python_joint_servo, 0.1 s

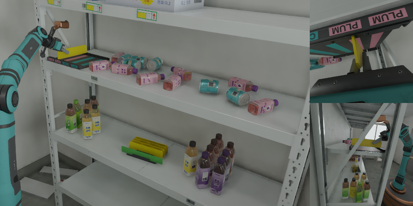R joints -24 7 71 -36 57 43, 831 225 564, 81 -17 -56, 21 98 0, 8. Base. Camera -661 -961 1043, 85 33 -40, 38 -92 5
arm.servo_j([-0.422, 0.118, 1.242, -0.622, 1.000, 0.758])
arm.gripper.move(0.008)
base.move(0.000, 0.000, 0.000)

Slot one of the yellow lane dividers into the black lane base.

arm.servo_j([-0.448, 0.071, 1.348, -0.796, 0.884, 0.897])
arm.gripper.move(0.009)
